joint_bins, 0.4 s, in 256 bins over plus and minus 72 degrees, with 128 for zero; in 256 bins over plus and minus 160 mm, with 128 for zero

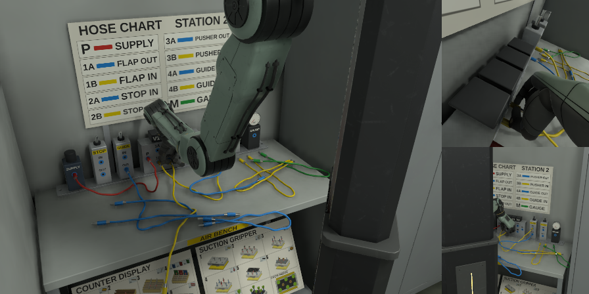R joints 41 22 71 -22 -82 100, 499 -444 38, 38 1 -93, -66 -69 -28, 0, tips 20 44 128, 24 68 131, 8 54 76, -13 52 67. Torso joints 761. Base. Camera -57 642 733, 28 -84 -46, -95 -32 0

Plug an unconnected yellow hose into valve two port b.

128 131 124 128 129 129 0 128 130 125 128 127 127 128 128 128 128 128 128 128 128 128 128
